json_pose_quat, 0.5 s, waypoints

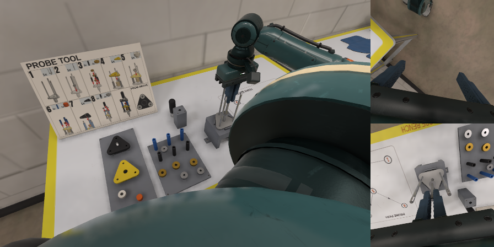R 292 -467 1005, 0 0 -100, 34 94 0, 7. L 278 361 982, 0 -1 -100, -29 96 0, 110. Base. Head -45 49. Camera 85 -55 1374, 47 -47 -75, -70 -71 0
{"right": {"position": [0.292, -0.467, 1.005], "rotation": [0.002, 0.171, 0.985, -0.001], "gripper": 0.007}, "left": {"position": [0.278, 0.361, 0.982], "rotation": [0.000, 0.147, -0.989, 0.003], "gripper": 0.110}, "base": [0.000, 0.000, 0.000], "head": [-0.781, 0.848]}

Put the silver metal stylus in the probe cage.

{"right": {"position": [0.292, -0.467, 0.992], "rotation": [0.000, 0.170, 0.985, -0.002], "gripper": 0.000}, "left": {"position": [0.278, 0.360, 0.983]}, "base": [0.001, 0.000, 0.000]}
